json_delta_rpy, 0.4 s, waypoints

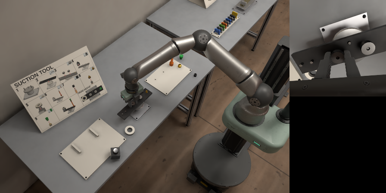R 396 -496 85, 0 1 -100, -98 21 0, 24. Base. Camera 971 69 1249, -45 -38 -81, -66 75 1

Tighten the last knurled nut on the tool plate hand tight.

{"arm": {"position": {"x": -0.6, "y": -0.7, "z": -1.1}, "rotation": {"roll": -0.3, "pitch": 0.1, "yaw": -51.2}, "grip": 0.13}, "base": {"forward": -0.2, "left": 0.0, "turn_left": 0.0}}
